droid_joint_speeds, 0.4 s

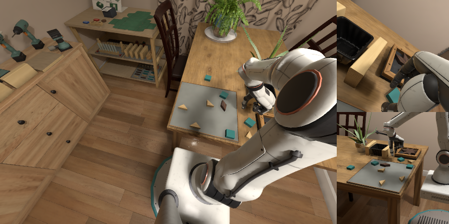R joints 8 8 118 -64 71 93, 512 -197 85, 1 -2 -100, -8 -100 2, 23, tips 21 35 177, 22 97 178, 9 62 106, -14 57 94, -30 56 84. Torso joints 377. Base. Camera 7 174 668, 50 14 -85, 27 -96 0

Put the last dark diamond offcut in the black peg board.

[-0.51, 0.10, -0.12, 0.03, 0.42, 0.24, 0.84, 0.000, 0.000, 0.000, 0.000, 0.000, 0.000, 0.000, 0.000, 0.000, 0.000, 0.000, 0.000, 0.000, 0.000, 0.000, 0.000, 0.000, 0.000, 0.000]
